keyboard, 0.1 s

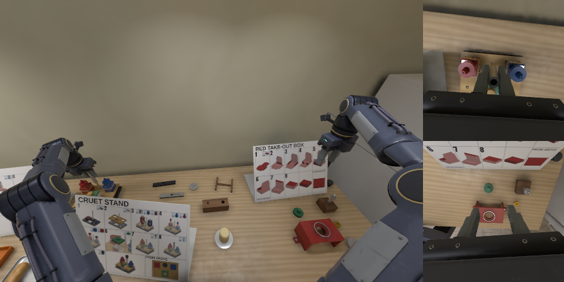R 451 417 435, 0 100 -1, 97 0 24, 48. L -606 593 512, -3 97 24, 99 0 11, 15. Base. Camera 744, 0 60 80, 100 0 0

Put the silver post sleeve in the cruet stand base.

L> f13 x15
